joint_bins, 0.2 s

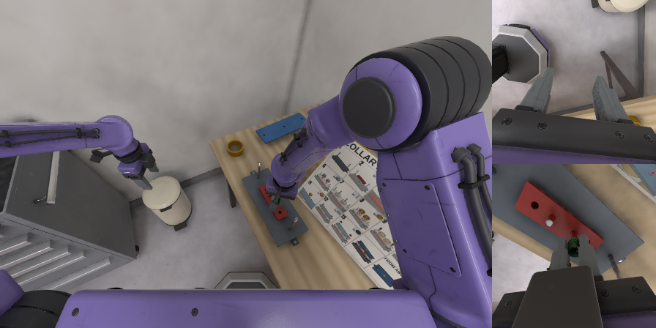R joints 135 -17 14 114 10 -20 37, 411 -113 885, 0 0 -100, -26 -97 0, 17. L joints 145 49 16 116 -49 -64 -39, 446 315 981, 0 -1 -100, 100 -4 0, 57. Torso joints 815. Base. Head 0 55. Camera 122 0 1520, 57 0 -82, 0 -100 0

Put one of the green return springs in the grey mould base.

126 128 128 127 128 129 128 0 128 128 128 128 128 128 128 154 128 128 128 128 128 128
